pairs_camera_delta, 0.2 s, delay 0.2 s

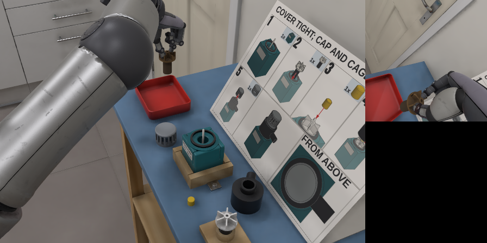R -33 -156 918, 0 76 65, 75 -43 50, 4, tips 14 27 104, 13 50 105, 6 38 54, -8 36 48. Base. Camera 649, 0 -76 -65

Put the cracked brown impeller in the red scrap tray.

position x=-15 y=+30 z=+79 rotation rx=+0.5 ry=-9.0 rz=-8.1 grip=-4 thumb thumb_x=+1 thumb_y=+11 thumb_z=-3 index index_x=+2 index_y=-13 index_z=-5 middle middle_x=+0 middle_y=+0 middle_z=-1 ring ring_x=+0 ring_y=+0 ring_z=-1 | base forward=+0 left=+0 turn_left=+0.0
